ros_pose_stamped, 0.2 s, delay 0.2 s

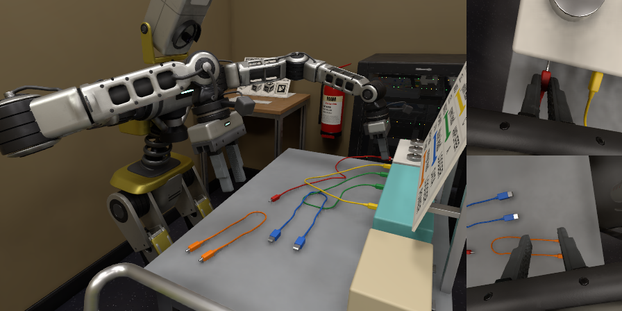R 414 -263 1027, 29 0 -96, 0 -100 0, 36. L 616 349 901, 29 1 -96, 1 -100 0, 11. Base. Camera 701 -727 1292, -49 79 -37, 86 51 -3
right_pose: {position: {x: 0.4135, y: -0.2626, z: 1.0272}, orientation: {x: -0.989, y: -0.001, z: -0.149, w: 0.002}}
right_gripper: {position: 0.0363}
left_pose: {position: {x: 0.6164, y: 0.3488, z: 0.9010}, orientation: {x: -0.989, y: -0.003, z: -0.149, w: 0.002}}
left_gripper: {position: 0.0109}
base: {forward: 0.0000, left: 0.0000, turn_left: 0.000}

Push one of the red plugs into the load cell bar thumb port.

right_pose: {position: {x: 0.4136, y: -0.2624, z: 1.0276}, orientation: {x: -0.989, y: 0.000, z: -0.149, w: 0.002}}
left_pose: {position: {x: 0.6189, y: 0.3490, z: 0.9016}, orientation: {x: -0.989, y: -0.004, z: -0.149, w: 0.002}}
left_gripper: {position: 0.0000}
base: {forward: -0.0001, left: 0.0000, turn_left: 0.000}
